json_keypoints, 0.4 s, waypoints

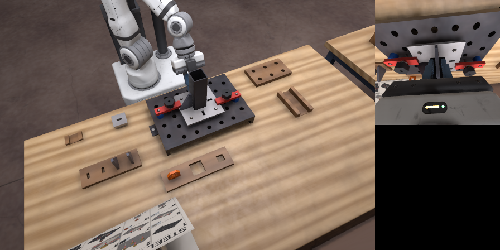R 361 141 893, 43 0 -90, 0 100 0, 19. Base. Camera 909 -76 1522, -53 17 -83, 38 92 -5
{"arm": {"points": [309.6, 141.0, 1001.1, 360.8, 121.0, 892.6, 360.7, 160.4, 892.5]}, "base": [0.0, 0.0, 0.000]}

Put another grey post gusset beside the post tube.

{"arm": {"points": [308.6, 138.4, 1158.6, 360.1, 115.0, 1050.3, 359.8, 161.3, 1050.1]}}
